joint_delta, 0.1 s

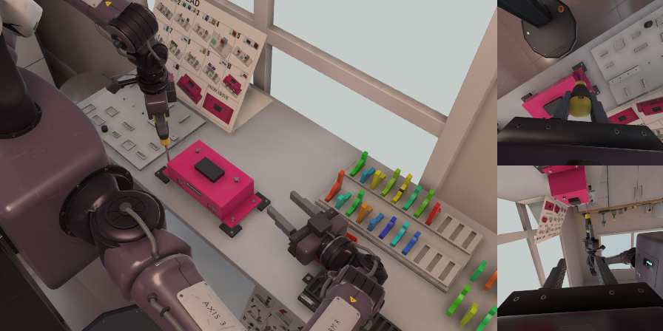R joints 86 100 -116 110 -9 70 54, 374 -269 237, 14 99 -6, -99 14 4, 50. L joints 118 36 -112 126 -73 15 142, 376 116 195, 0 0 -100, 57 82 0, 31. Torso joints 820. Base. Camera -76 -599 1038, 46 44 -77, 69 -73 0

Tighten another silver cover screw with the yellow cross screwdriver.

R500501501500499500500500 L506496485503513498379469 B500500500
